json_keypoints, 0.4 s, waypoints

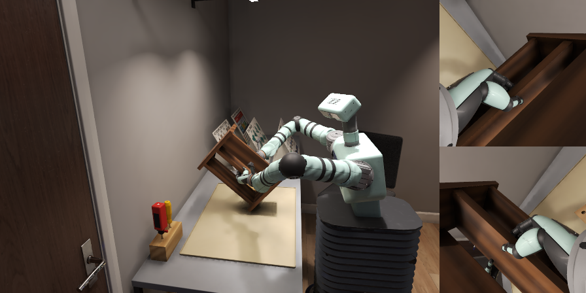R 567 -83 235, 17 97 20, 78 -1 -63, 10, tips 16 28 104, 17 52 106, 3 50 105. L 565 20 235, 16 -97 20, -77 0 63, 10, tips 15 -29 104, 17 -53 106, 3 -51 105. Base. Camera 362 1444 821, 20 -93 -31, -98 -20 -4
{"right": {"points": [546.5, -199.2, 210.9, 554.8, -83.3, 244.5, 578.5, -83.5, 225.5], "thumb": [15.5, 28.0, 103.8], "index": [17.3, 51.9, 105.6], "middle": [3.3, 50.2, 104.8]}, "left": {"points": [545.6, 136.1, 211.6, 553.6, 20.0, 244.7, 577.1, 20.1, 225.5], "thumb": [15.1, -29.2, 104.0], "index": [16.8, -52.9, 105.5], "middle": [2.6, -51.3, 105.4]}, "base": [0.0, 0.0, 0.000]}

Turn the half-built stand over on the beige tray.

{"right": {"points": [534.1, -198.4, 220.0, 554.2, -82.5, 245.9, 565.5, -82.5, 229.3], "thumb": [21.1, 74.4, 67.0], "index": [15.5, 14.1, 80.4], "middle": [4.3, 31.4, 94.6]}, "left": {"points": [533.9, 136.9, 220.3, 554.1, 21.2, 246.7, 565.7, 21.1, 229.9], "thumb": [22.0, -75.1, 64.9], "index": [15.9, -15.9, 81.0], "middle": [4.5, -30.8, 94.2]}, "base": [0.0, -0.2, 0.000]}
